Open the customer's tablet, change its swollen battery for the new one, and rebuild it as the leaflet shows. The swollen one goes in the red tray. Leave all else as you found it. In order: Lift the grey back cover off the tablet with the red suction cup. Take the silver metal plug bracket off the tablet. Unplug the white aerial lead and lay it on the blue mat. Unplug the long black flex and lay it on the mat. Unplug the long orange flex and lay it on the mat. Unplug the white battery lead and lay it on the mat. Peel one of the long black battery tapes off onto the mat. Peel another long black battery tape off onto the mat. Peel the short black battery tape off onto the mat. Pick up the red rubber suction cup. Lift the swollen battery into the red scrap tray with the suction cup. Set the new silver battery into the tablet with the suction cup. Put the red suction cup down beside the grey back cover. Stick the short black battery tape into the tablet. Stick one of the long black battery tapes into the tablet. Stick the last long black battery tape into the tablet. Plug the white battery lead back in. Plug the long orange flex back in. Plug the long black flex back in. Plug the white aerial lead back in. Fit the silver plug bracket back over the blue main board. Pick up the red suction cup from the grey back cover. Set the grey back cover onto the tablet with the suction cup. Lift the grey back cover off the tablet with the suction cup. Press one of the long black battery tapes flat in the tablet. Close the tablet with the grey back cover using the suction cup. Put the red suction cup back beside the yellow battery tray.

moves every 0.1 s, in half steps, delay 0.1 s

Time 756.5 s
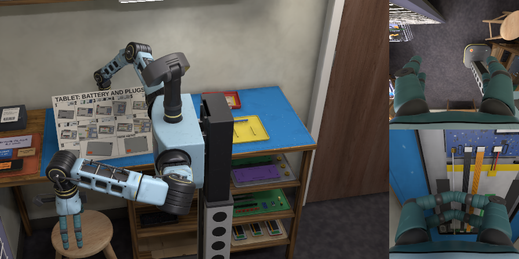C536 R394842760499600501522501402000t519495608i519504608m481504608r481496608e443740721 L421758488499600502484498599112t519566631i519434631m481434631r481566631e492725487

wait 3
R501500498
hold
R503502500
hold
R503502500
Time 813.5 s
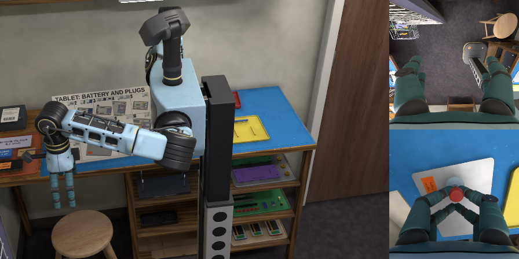C536 R481831725499600500600501497005t519492629i519513630m481507627r481497627e478701726 L421720488499600502484498599112t519566631i519434631m481434631r481566631e492687487

R499500484500542500500t500521488i500465477
R501500483500542500500
R501500483500542500500
R501500483500544500500
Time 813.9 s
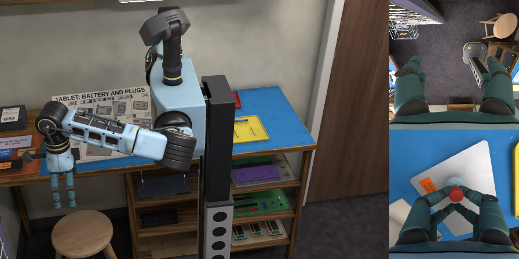C536 R481831724499600500597501476005t519492629i519513630m481507627r481497627e478701726 L421720488499600502484498599112t519566631i519434631m481434631r481566631e492687487

R499500482500544500500
R499500482500544500500
R499500484500542500500
R499500484500542500500
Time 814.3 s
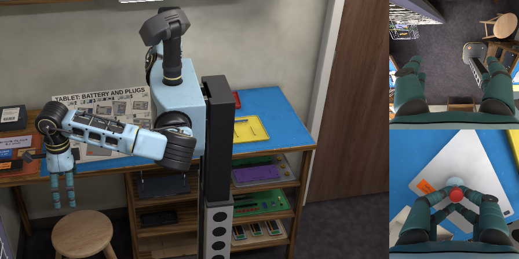C536 R481831721499600501588501453005t519492629i519513630m481507627r481497627e478701726 L421720488499600502484498599112t519566631i519434631m481434631r481566631e492687487

R499500484500542500500
R498500483500542500500
R498500483500542500500
R499500482500542500500
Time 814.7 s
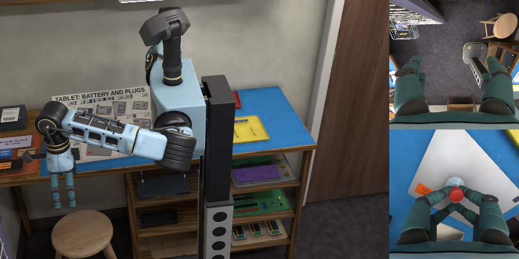C536 R482831720499600501574502433005t519492629i519513630m481507627r481497627e478702726 L421720488499600502484498599112t519566631i519434631m481434631r481566631e492687487

R501500483500544500500
R501500483500544500500
R501500483500544500500
R501500483499542502500
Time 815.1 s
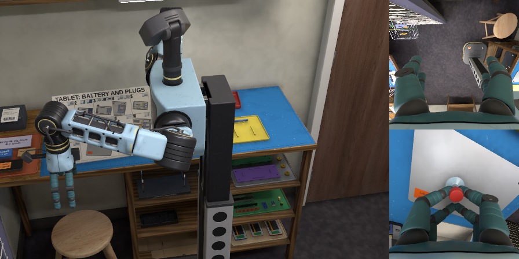C536 R482831717499600501553502415005t519492629i519513630m481507627r481497627e480702726 L421720488499600502484498599112t519566631i519434631m481434631r481566631e492687487

R501500483500542500500
R499500484500540500500
R500500487500538500500
R500500487500532500500
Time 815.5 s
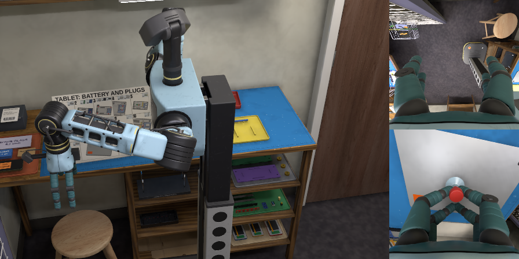C536 R483832715499600502534502406005t519492629i519513630m481507627r481497627e482702726 L421720488499600502484498599112t519566631i519434631m481434631r481566631e492687487

R500500490500524500500t500520489i500464476
R500500493500516500500
hold
hold
